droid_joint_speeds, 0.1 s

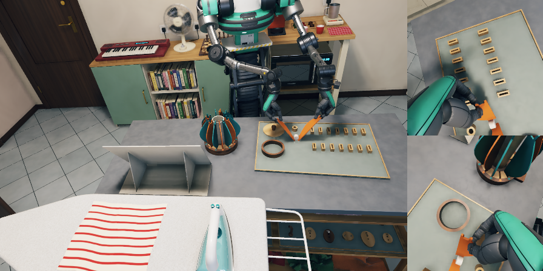R joints 50 -1 -58 56 27 -84 158, 559 43 916, 39 50 -77, -16 -79 -59, 0, tips 16 40 124, 16 55 125, 7 45 63, -10 43 56, -22 41 51. L joints 39 15 -19 62 21 -87 102, 590 219 920, 16 -59 -79, -5 -81 59, 0, tips 16 -40 124, 17 -54 125, 6 -45 62, -10 -43 56, -22 -42 51. Torso joints 406. Base. Camera 1625 -304 1764, -77 -2 -63, 8 99 -13

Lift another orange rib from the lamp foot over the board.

[0.13, -0.02, -0.15, -0.06, 0.11, -0.10, 0.07, 1.00, 0.000, 0.000, 0.000, 0.000, 0.000, 0.000, 0.000, 0.000, 0.000, 0.000, 0.000, 0.000, 0.000, 0.000, 0.000, -0.01, 0.02, -0.05, 0.10, -0.10, -0.04, 0.06, 1.00, 0.000, 0.000, 0.000, 0.000, 0.000, 0.000, 0.000, 0.000, 0.000, 0.000, 0.000, 0.000, 0.000, 0.000, 0.000, -0.012, 0.000, 0.000, 0.00]
